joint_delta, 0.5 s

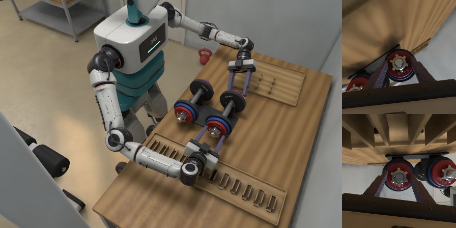R joints 50 37 -38 58 126 -89 104, 539 -159 85, -6 96 -26, -98 -1 20, 70. L joints 38 44 -31 95 -78 64 -83, 534 115 87, 24 -85 -47, 89 0 45, 70. Torso joints 332. Base. Camera 737 -811 988, -35 55 -76, 86 52 -1

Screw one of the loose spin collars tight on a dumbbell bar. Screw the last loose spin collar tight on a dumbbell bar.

R447535525587505574337500 L600457450380544628628500 T499 B500500500
